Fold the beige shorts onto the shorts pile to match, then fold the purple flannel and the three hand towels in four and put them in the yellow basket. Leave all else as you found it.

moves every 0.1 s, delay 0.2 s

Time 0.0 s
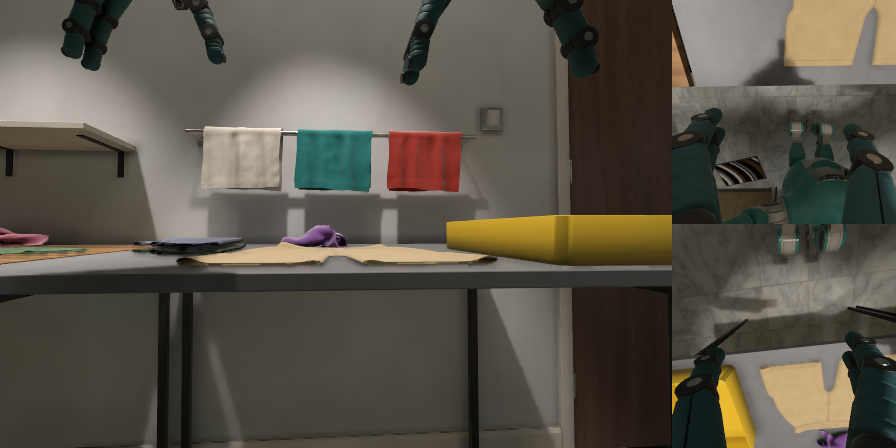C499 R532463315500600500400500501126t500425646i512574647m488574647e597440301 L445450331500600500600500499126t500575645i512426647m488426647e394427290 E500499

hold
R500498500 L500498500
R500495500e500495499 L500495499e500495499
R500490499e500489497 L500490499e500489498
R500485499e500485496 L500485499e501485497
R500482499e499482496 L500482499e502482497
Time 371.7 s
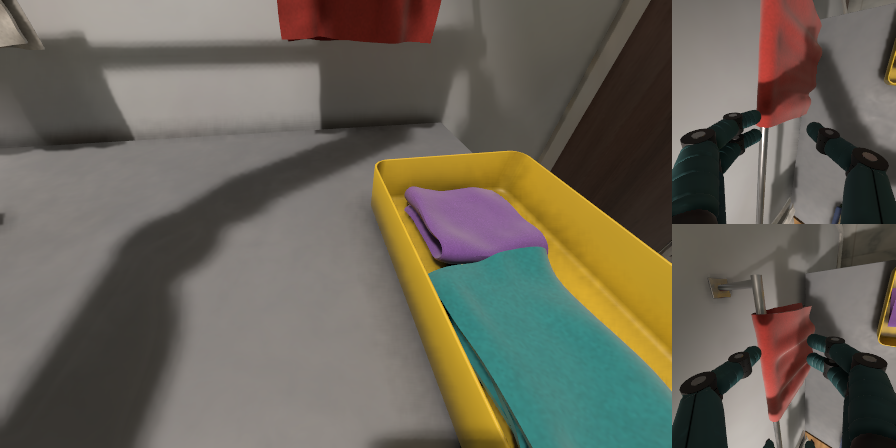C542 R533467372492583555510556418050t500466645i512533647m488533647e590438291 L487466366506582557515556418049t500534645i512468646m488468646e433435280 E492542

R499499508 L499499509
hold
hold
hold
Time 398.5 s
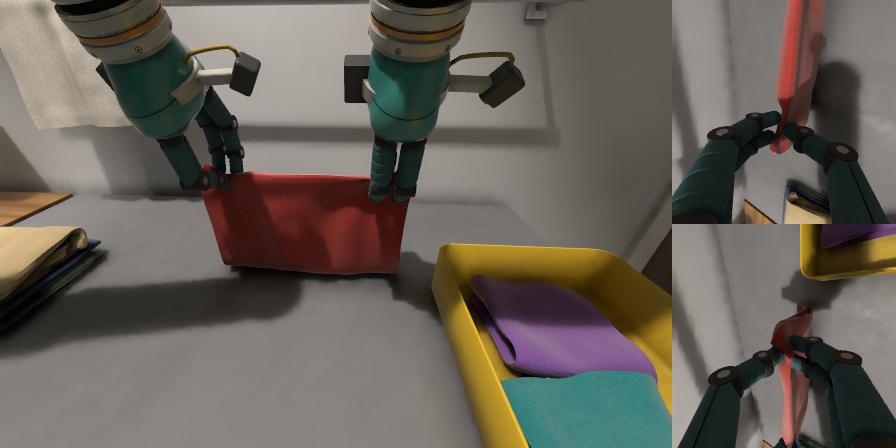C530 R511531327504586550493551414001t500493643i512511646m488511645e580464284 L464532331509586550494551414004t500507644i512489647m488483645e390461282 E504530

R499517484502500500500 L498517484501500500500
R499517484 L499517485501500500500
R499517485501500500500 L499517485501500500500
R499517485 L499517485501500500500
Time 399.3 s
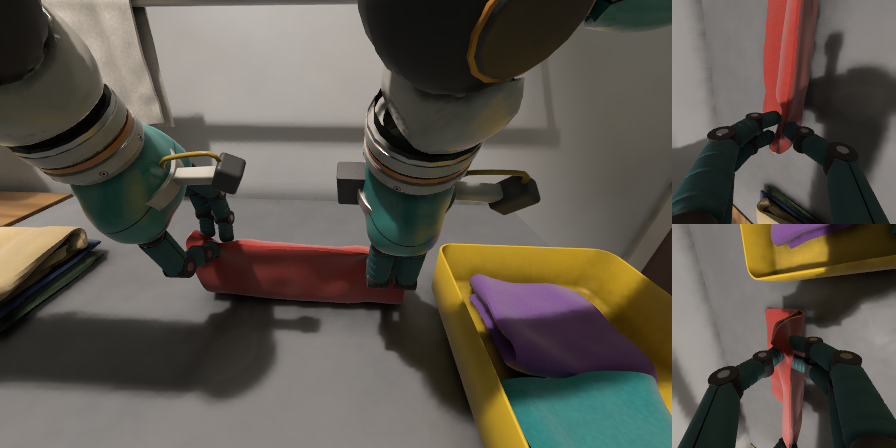C530 R510546313504584554493554416001t500493644i512511646m488511645e579475285 L463546317509584553495554416004t500507644i512489647m488483645e387472280 E504530

R499518486 L499518486e501512500
R499517486 L499518486e501512500
R499517486 L499518486e501514499
R499517486 L499517486
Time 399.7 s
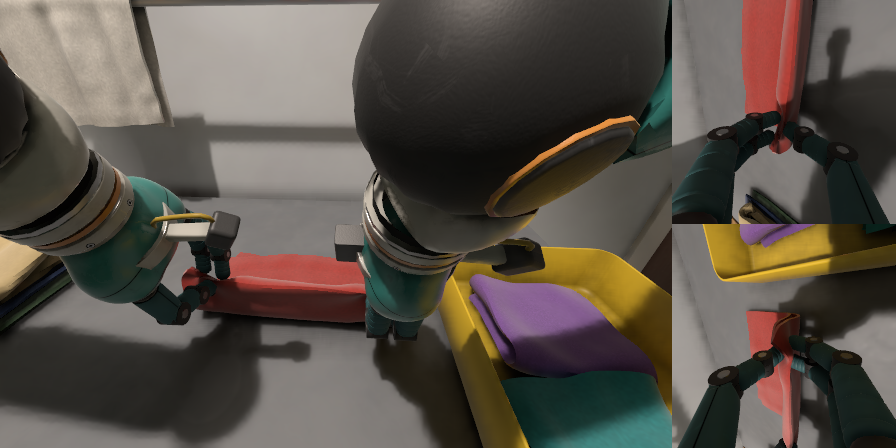C530 R510554307504584554493554416001t500493644i512511646m488511645e577481284 L462554311509584554495554416004t500507644i512489647m488483645e388478280 E504530

R499516487 L498515486
R499513488 L498513488
R500510491 L499510491
R500507494 L500507494
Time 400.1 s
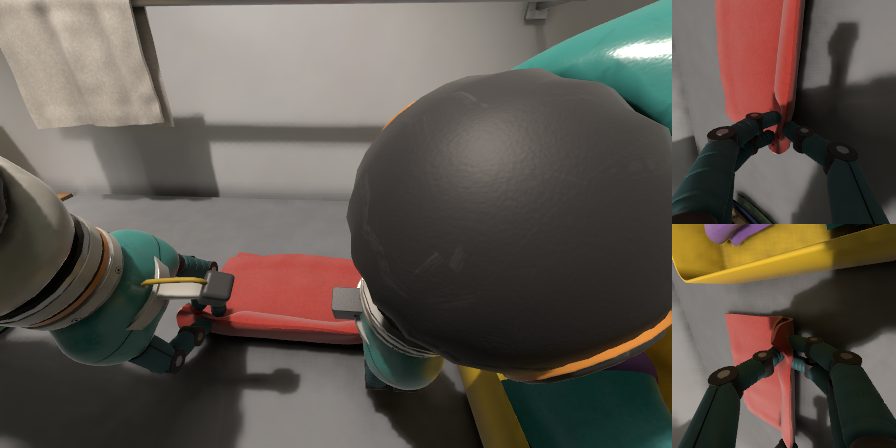C530 R509562301504584554493554416001t500493644i512511646m488511645e575487284 L462562305509584554495554416004t500507644i512489647m488483645e388484279 E504530

L500503497
R500501499 L499501499
hold
hold
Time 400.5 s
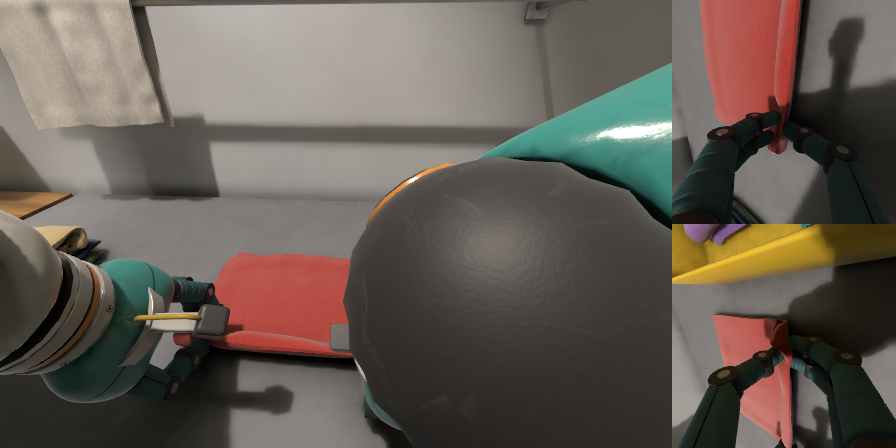C530 R509565298504584554493554416001t500493644i512511646m488511645e575490283 L462565302509584554494554416004t500507644i512489647m488483645e388487279 E504530

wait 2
R500498500t500508496i500492497m500493497 L500499500t500491496i500511496
R500497500t500501499i500497499m500498499 L500498500501500500500t500499499i500504498m500503500
R500497500t500489502i500507501m500508501 L500497500t500512501i500494499m500497501
R500498499t500491502i500505501m500506501 L500498499t500511502i500495500m500500502
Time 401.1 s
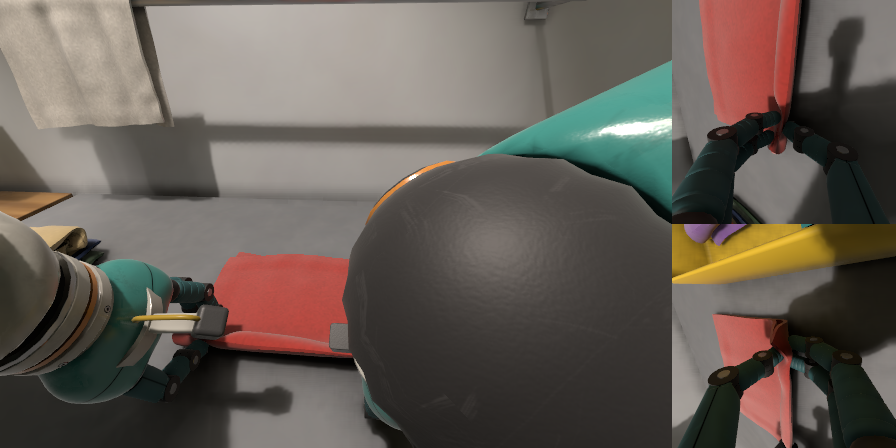C530 R509564298504584554493554416001t500492644i512511646m488510645e575490283 L462564302509584554495554416004t500507644i512488647m488483645e388487279 E504530

R499497495501499500500t500482501i500514500m500515501 L500497495t500519501i500486500m500491501
R499497492t500493501i500504500m500504501 L500497491t500507501i500494501m500498501
R499497490500500500500t500489500i500510500m500510500 L499496490t500511500i500489500m500491500
R499496490i500507500m500507500 L499496491500499500500
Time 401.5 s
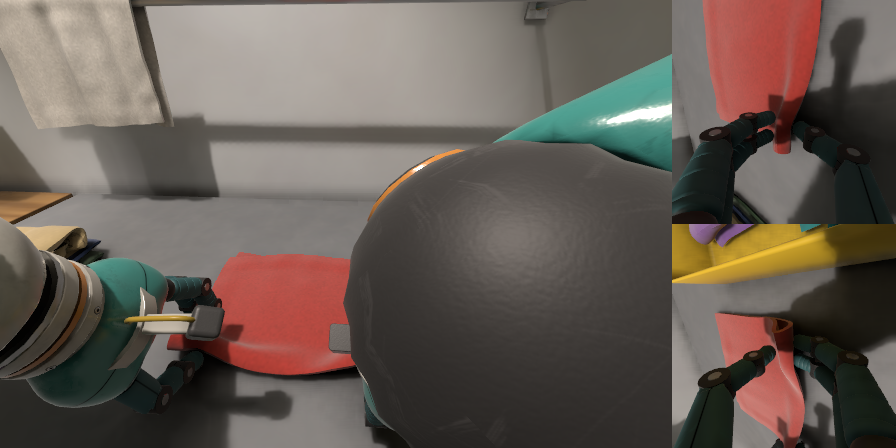C530 R509563297504584555494555417023t500479645i512520647m488520647e574489284 L461563300509584554495555416024t500521646i512480647m488480647e388487279 E504530

R499493494499501501500t500494500 L499493494499498499500
R499489499498503502500 L500490499497497498500
R499484501496505503500 L499484502496494497500
R497480501495507504500 L498480504494492496500
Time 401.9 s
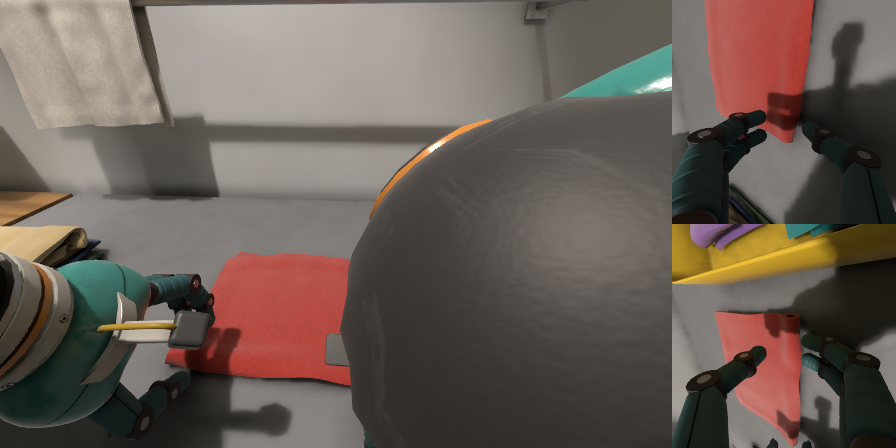C530 R508561293504584554492554416039t500472645i512527647m488527647e574489284 L461561297509584553497554416039t500529646i512473646m488473647e387487278 E504530

R496479501494508504500 L497479506492491495500
R495480502493509505500m500499500 L497481508492490495500t500499500
R493485502494511505500 L498485510493488495500
R491490502496512505500t500501500 L498489512494487495500m500501500
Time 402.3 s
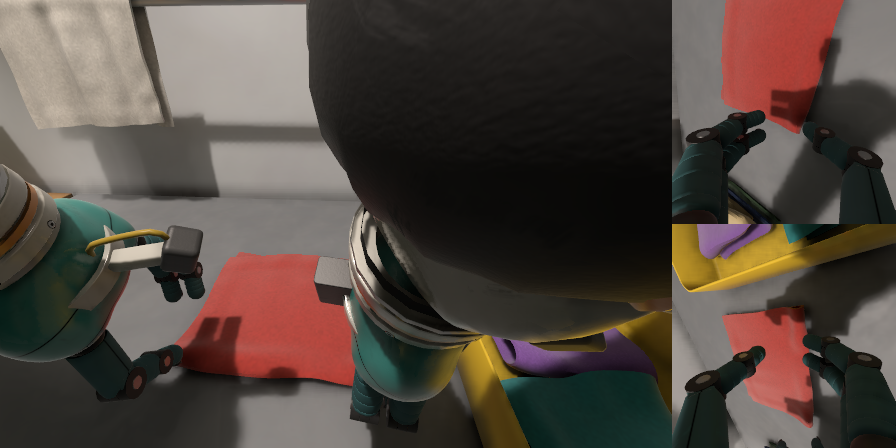C530 R507552294504589546480546414040t500471646i512528646m488528647e575485284 L460552299508588546511545411040t500529646i512472646m488472647e384479278 E504530

R490493503497512504500i500499500 L497492514494487496500i500501500
R489493503497512504500 L496493517494487496500t500499500
R487494503496513504500t500501500m500499500 L496494519494487495500e500490500
R486495502496513504500 L496494520494487495500
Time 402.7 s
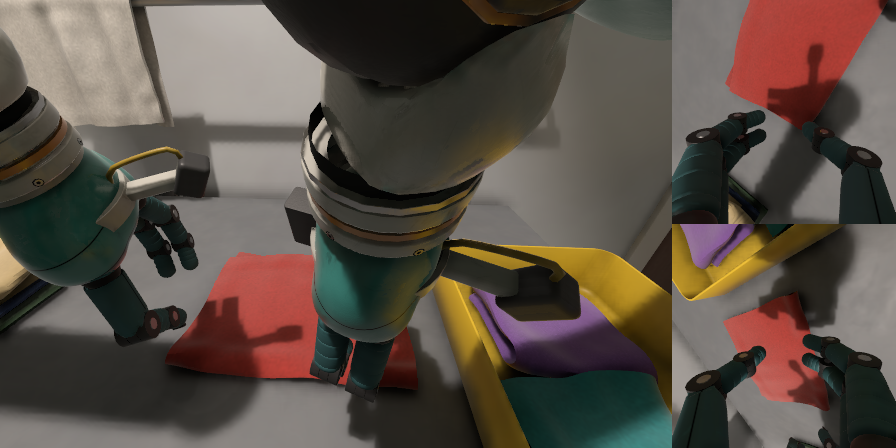C530 R503547295505592540461538416039t500472646i512528646m488527647e573484285 L459548304506592538531535412039t500528646i512472646m488473647e383474277 E504530

R485495503497512504500t500504499i500497499m500496499 L497495521494487496500i500501500
R485496504497512504500t500501500i500499500m500499500 L497496521494487496500i500500501
R484496504497513504500t500504499i500497499m500497499 L497497521495488495500t500499500i500501500m500501500
R484497503497513504500t500499500i500501500m500501500 L498497521495488495500
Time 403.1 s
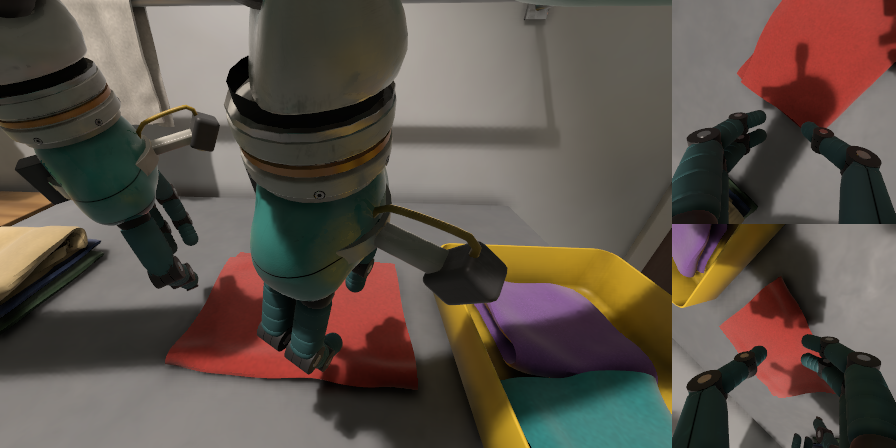C530 R497545296506594533443531424035t500474645i512526646m488525646e568486286 L457545313505595531551524417037t500528646i512473646m488473647e384471278 E504530

R483497503497512505500i500499500m500500501 L498498520494487496500t500496499i500503499m500503499
R483498503496512505500t500499501i500501501m500501501 L499498518494487496500t500499500i500501500m500501500
R483499504496513504500t500504500i500498500m500498500 L500499516495487496500t500496499i500503499m500503499
R482500504497513503500t500500501i500499501m500499500 L501500514495487497500t500501500i500501500m500500501
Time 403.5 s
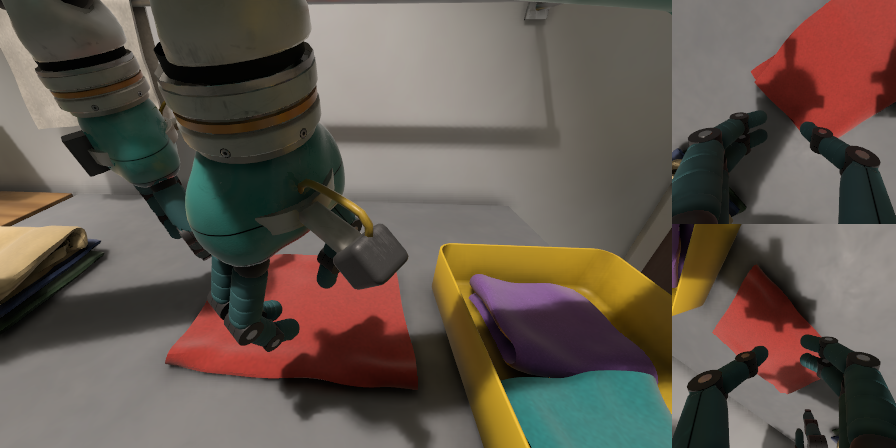C530 R490544297506596528429524433034t500474645i512526646m488525646e561488286 L456544321507597524566514426035t500526645i512474646m488474647e385471279 E504530

R482501504497514502500i500499500 L501501513495487498500
R482501504497514501500t500499500 L501501513495488499500t500501500i500499500m500499500
R481502505497514501500 L501501512495488499500i500500501m500501500
R480503505497514501500 L501502511495487499500
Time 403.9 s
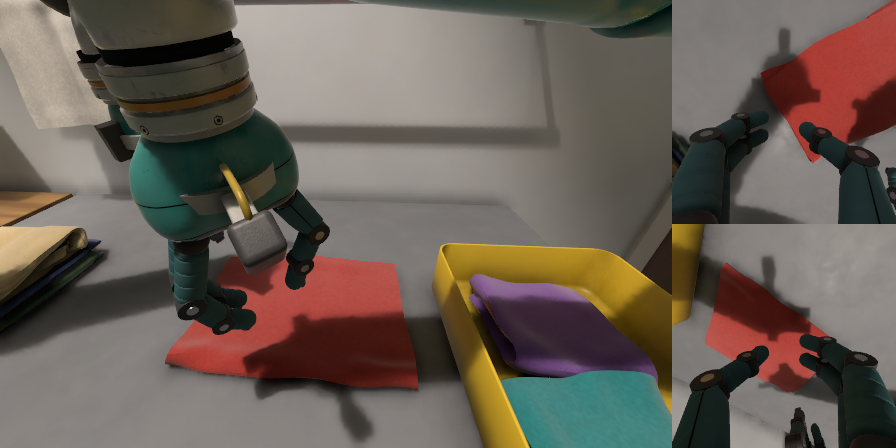C530 R482544299507598520415517451033t500474646i512525647m488525647e553490286 L457544328507598516581504442033t500525645i512475646m488475647e389472281 E504530

R480504505496514501500 L500504511496487499500i500501500
R480504505496514501500t500501500m500499500 L500505511496488499500
R479505505497514502500i500499500 L500505510495487499500t500496499i500504499m500503499
R478505506497514502500 L501505509495487498500t500501500i500501500m500501500
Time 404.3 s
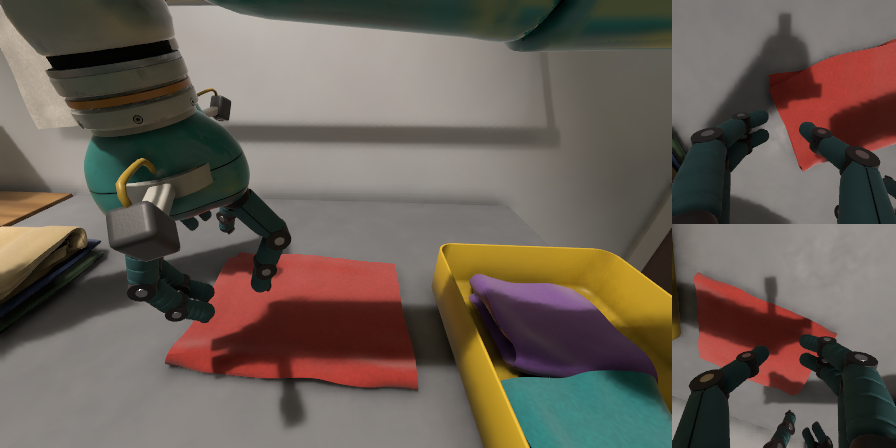C530 R473546301510599512406513470033t500475645i512525646m488525647e542491285 L457546333506599510591499459033t500525645i512476647m488476647e393474284 E504530

R478506506497514501500 L501506509495488498500t500496499i500503499m500504499
R478507506497514501500m500499500 L501507509495488499500t500501501i500499500m500499500
R480507505498513501500i500499500 L501507507496489499500t500500501m500499500
R482506504498511501500 L501506506497490499500
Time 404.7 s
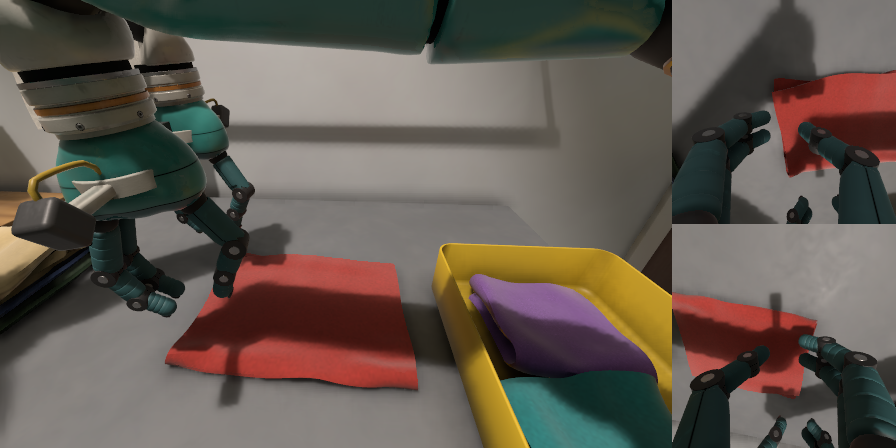C530 R464548303510599506401511488031t500476645i512524646m488524647e531492282 L457548337507600504597494475030t500524645i512478646m488478646e397477286 E504530

R486504503498508501500 L500505504497492499500
R491503502499506501500 L501503502498495500500
R496502501 L500502501
hold
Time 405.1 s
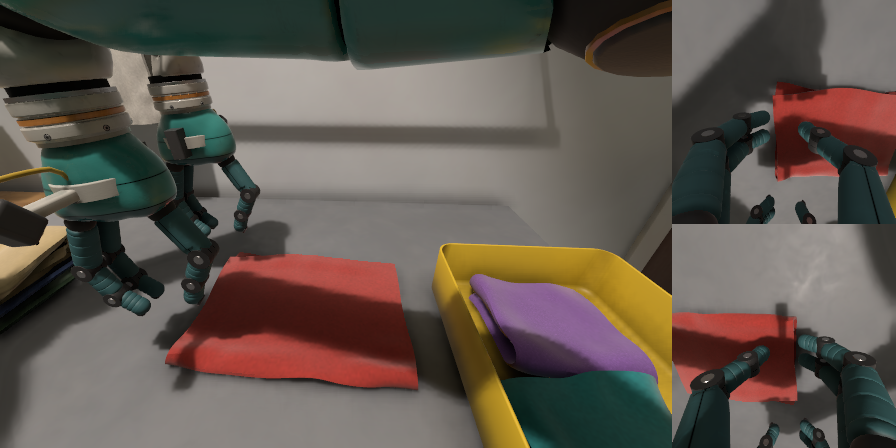C530 R456550305509600499401509506030t500476645i512523646m488523647e520491278 L458551339508600499599492491030t500524646i512477646m488477646e400479288 E504530

hold
hold
R500503500 L500502500
R501505500t500499500i500501500m500501500 L501505500t500501500
R501508500 L501509500
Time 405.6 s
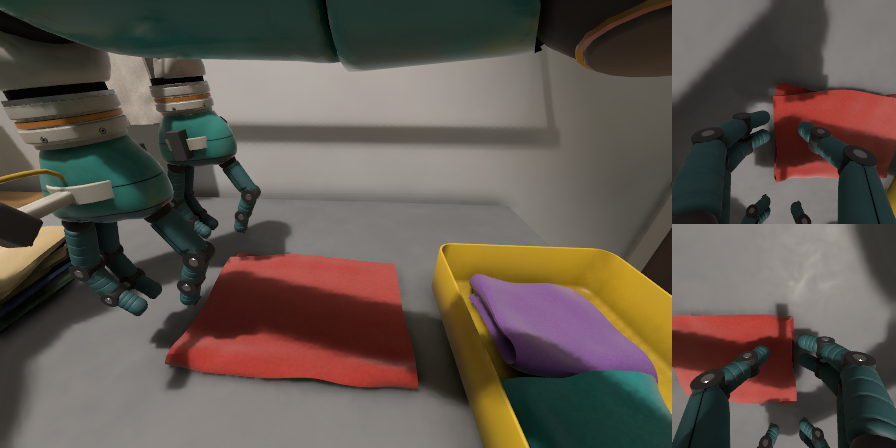C530 R455551305509600499401509507030t500476645i512523646m488523647e519491277 L458551339508600499599492492030t500524646i512477646m488477646e401479288 E504530

R501511500 L500511500500499499500i500499500m500498500
R502514500i500501500m500501500 L500514499
R503516500t500499500i500502500m500501500 L501515499t500501500i500498500
R503517500m500501500 L501516499
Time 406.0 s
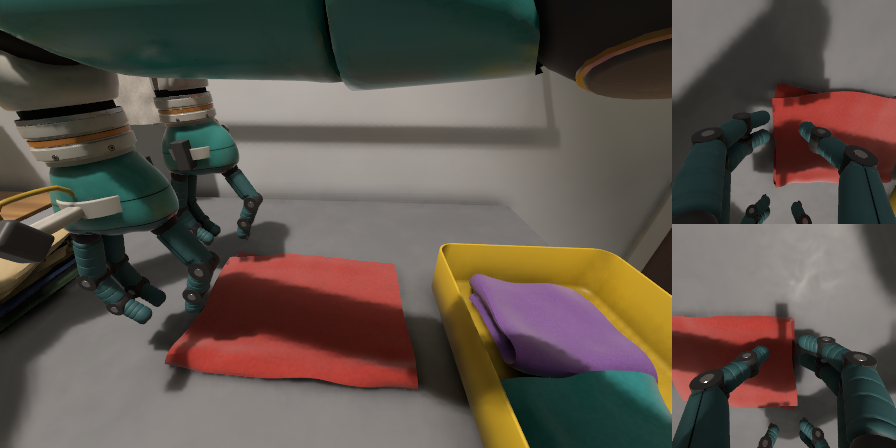C530 R456554305509600499401509507032t500475645i512524646m488524647e519493277 L458554340508600499599492492031t500525646i512477646m488477646e401481288 E504530

R502516500t500498500m500502500 L501516499t500502500m500499500
R502515500t500499500m500501500 L501514499500499500500t500501500
R502512500 L501512499
R501509500500501501500 L500509499
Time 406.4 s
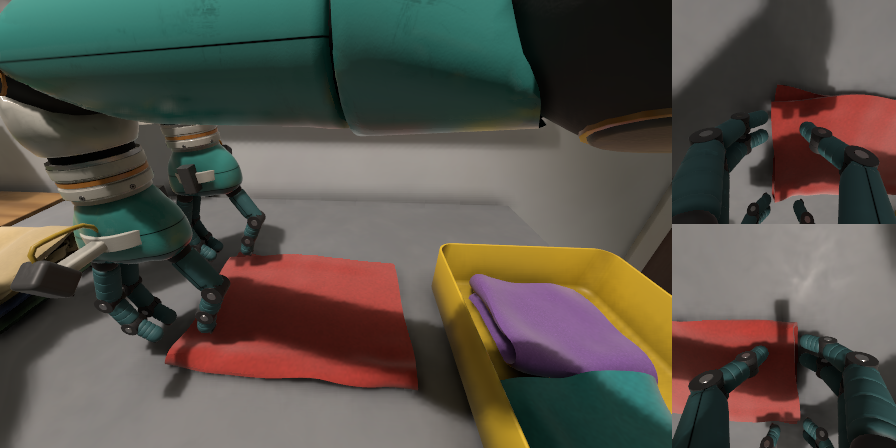C530 R457562305509600499401509507034t500474646i512525646m488525647e520497275 L458562339509600499599491493034t500526646i512475646m488475646e402485288 E504530

R500506500 L500506500
R501503500500500500500 L500503500
R500501500
L500500500
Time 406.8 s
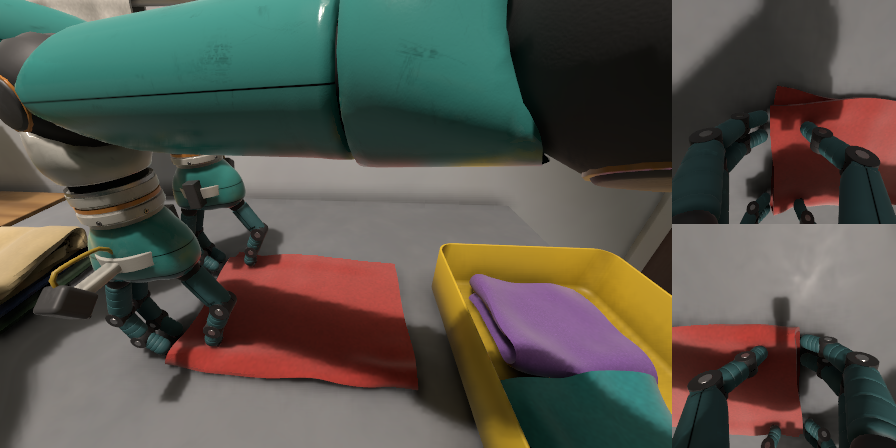C530 R457566305508600499401508508035t500473646i512526646m488525647e520499275 L458566339509600499599491494035t500527646i512475646m488475646e403487288 E504530

hold
hold
R500501500 L500502500
R500503500 L500504500
R500504500 L500504500
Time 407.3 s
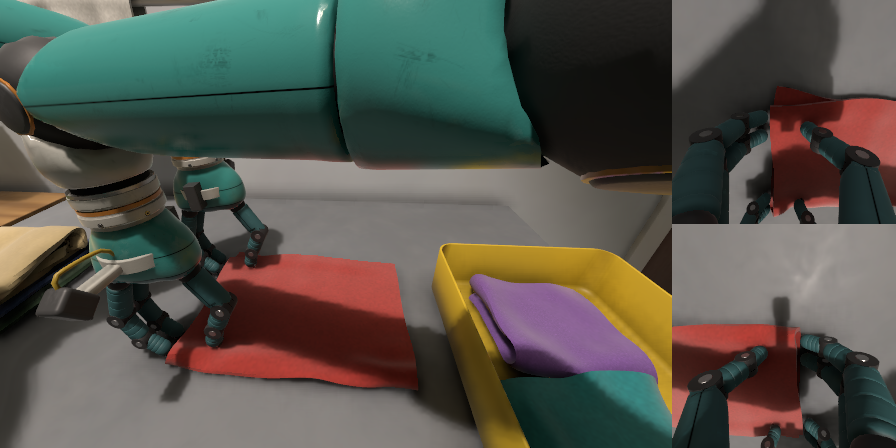C530 R457566305509600499401509508035t500473646i512526646m488525647e520499275 L458566339509600499599491494035t500527646i512475646m488475646e403487288 E504530

R500504500 L500504500
R500504500 L500505500
R500504500 L500505500
R500504500 L500505500
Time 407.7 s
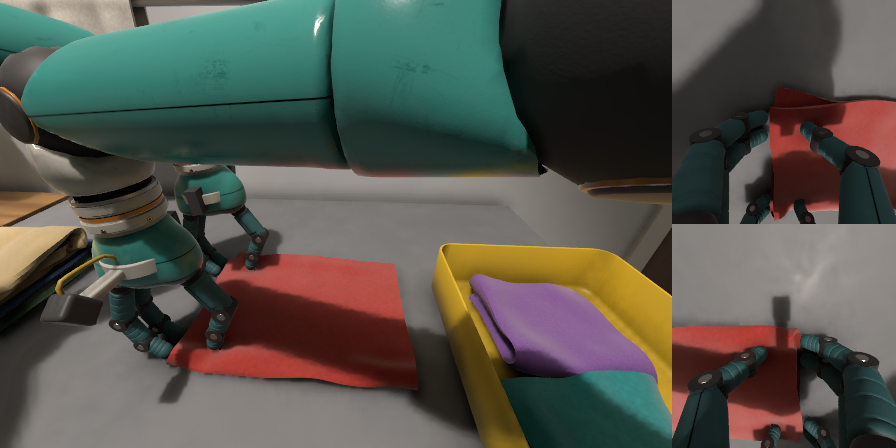C530 R457568305508600499401509508035t500473645i512526646m488525647e520499274 L458568339509600499599491494035t500526645i512475646m488475646e403488288 E504530

Rm500501500 Lt500501500i500499501
Lm500499501
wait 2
Ri500501501m500502501 L500504500i500498501
Rt500501500
Lm500499501
hold
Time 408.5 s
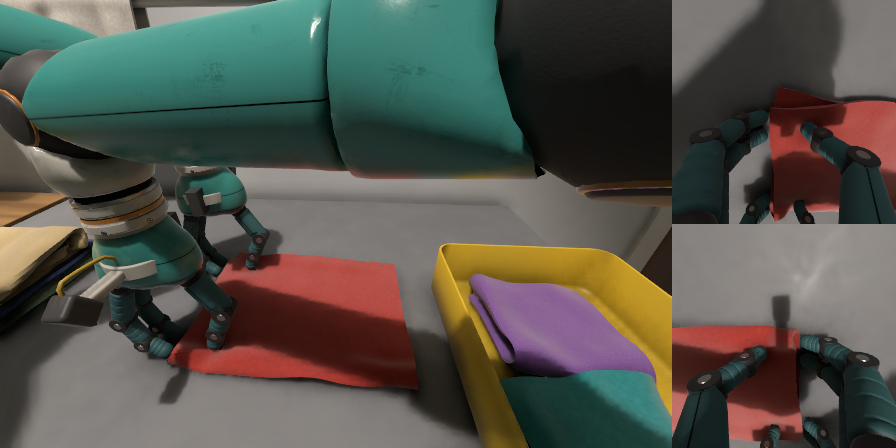C530 R457568305508600499401508508035t500473645i512525646m488525646e519500274 L458568339509600499599491494035t500527645i512475646m488475646e404488288 E504530

hold
R501503500t500503500i500499500m500499500 Lt500498500i500501500m500501500
R502503500t500508498i500495499m500495499 L502504500t500493498i500505499m500505499
R503503500500500499500t500513496i500490497m500490497 L503503500500500499500t500487497i500509498m500509498
R504503500t500514495i500489497m500489497 L503503500t500487496i500510498m500511498
R503503500500500499500t500511497i500491498m500491498 L502503500t500489497i500509498m500509498
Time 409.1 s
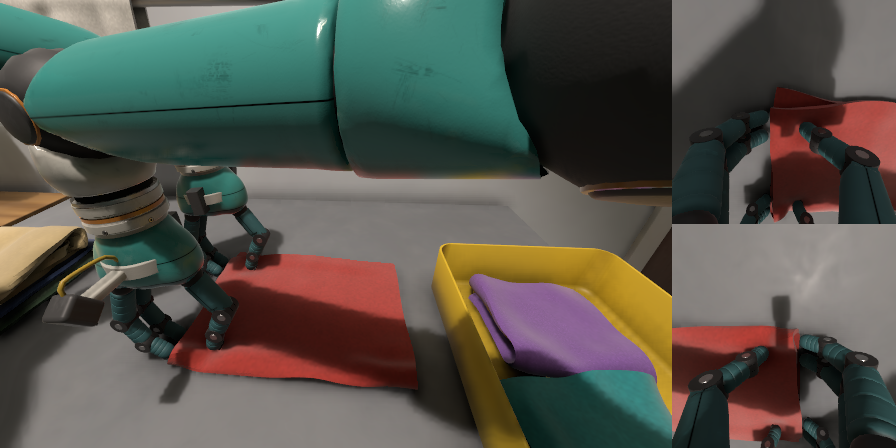C530 R458568305509600499401509508030t500476645i512523646m488523646e520500274 L459568339509600499599491494030t500524644i512477646m488476646e404488288 E504530

R503502500t500508498i500494499m500494499 L502502499t500492498i500508499m500508499
R503502500500500499500i500495500m500495500 L502503499t500493499i500507499m500506499
R503503500t500505499i500495499m500495499 L502504500500500499500t500494499i500506499m500506499
R503503500t500505499i500495499m500495499 L502504500t500494499i500506499m500506499
